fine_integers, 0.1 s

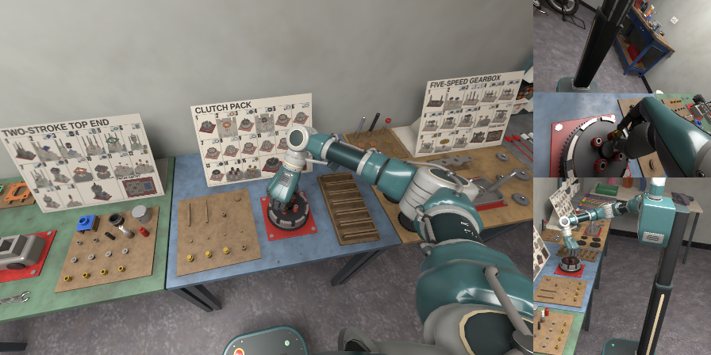R 465 -141 904, 0 -1 -100, -73 68 -1, 3, tips 15 32 125, 16 57 126, 6 43 74, -10 40 66, -21 39 59. Base. Head -11 53. Camera 127 -17 1527, 59 -11 -80, -19 -98 0
46533,-14115,90392,12557,-28794,153,330,1460,3199,12451,1581,5741,12581,606,4318,7433,-1002,4020,6610,-2150,3872,5936,0,0,0,-1924,9243

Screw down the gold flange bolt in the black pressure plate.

46546,-14183,90344,6198,-30835,122,0,1607,4381,12148,1730,4900,12229,607,4318,7134,-1002,4020,6310,-2100,3922,5686,9,2,1,-1930,9238
